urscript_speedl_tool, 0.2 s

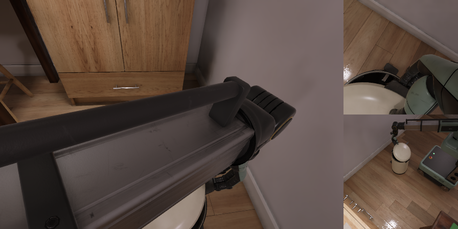R 111 411 211, -63 77 -4, 77 64 4, 35, tips 15 22 124, 21 72 125, 4 72 125, -12 73 122. Camera 900, 5 70 71, 100 -7 0

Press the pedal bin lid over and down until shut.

speedl(in_tool([0.002, 0.068, 0.020, 0.18, 0.00, -0.01]), a=5)
rq_move(161)
set_thumb([0.000, 0.000, 0.000])
set_index([0.000, 0.000, 0.000])
set_middle([0.000, 0.000, 0.000])
set_ring([0.000, 0.000, 0.000])
